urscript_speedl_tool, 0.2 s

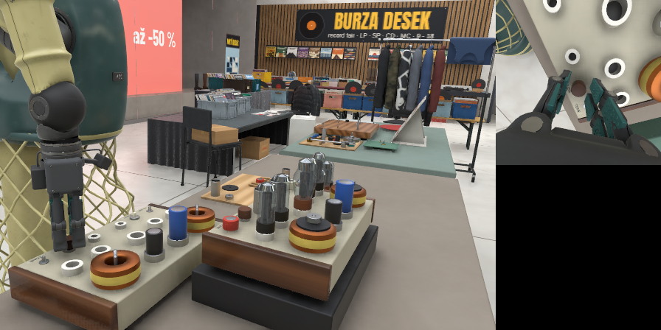R -312 310 654, 0 100 0, 48 1 -88, 36. Base. Camera 409, 1 25 97, 100 -4 0

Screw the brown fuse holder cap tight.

speedl(in_tool([0.000, 0.001, 0.000, -0.01, 0.01, -2.05]), a=5)
rq_move(172)
set_base([0.000, 0.000, 0.00])
